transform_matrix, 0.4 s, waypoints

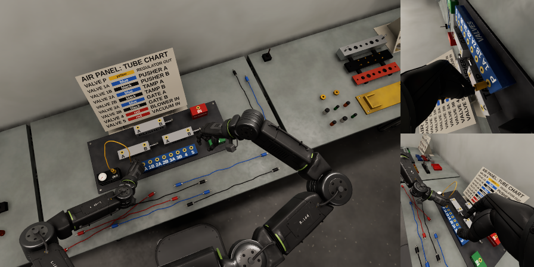R 433 -222 378, -24 35 -90, 82 58 0, 14, tips 12 21 104, 13 58 105, 6 37 62, -8 34 56, -18 33 50. L 544 74 87, 71 27 -65, -34 94 3, 0, tips 13 -35 105, 14 -44 106, 6 -36 61, -8 -34 54, -18 -33 49. Base. Camera 186 -123 1220, 33 -11 -94, -34 -94 -1
right matrix: -0.523 0.817 -0.244 0.433 0.738 0.577 0.350 -0.222 0.427 0.003 -0.904 0.378; gripper: 0.014; thumb: 0.012 0.021 0.104; index: 0.013 0.058 0.105; middle: 0.006 0.037 0.062; ring: -0.008 0.034 0.056; little: -0.018 0.033 0.050
left matrix: -0.618 -0.340 0.709 0.544 -0.201 0.940 0.275 0.074 -0.760 0.027 -0.650 0.087; gripper: 0.000; thumb: 0.013 -0.035 0.105; index: 0.014 -0.044 0.106; middle: 0.006 -0.036 0.061; ring: -0.008 -0.034 0.054; little: -0.018 -0.033 0.049
base: 0.000 0.000 0.000

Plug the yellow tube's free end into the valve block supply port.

right matrix: -0.523 0.817 -0.244 0.433 0.738 0.577 0.350 -0.223 0.427 0.003 -0.904 0.378; thumb: 0.013 0.021 0.104; middle: 0.006 0.037 0.061; ring: -0.009 0.034 0.056; little: -0.017 0.033 0.050
left matrix: -0.618 -0.339 0.709 0.544 -0.201 0.940 0.274 0.074 -0.760 0.027 -0.650 0.081; thumb: 0.016 -0.062 0.092; index: 0.020 -0.016 0.091; middle: 0.006 -0.036 0.056; ring: -0.008 -0.034 0.051; little: -0.018 -0.033 0.046
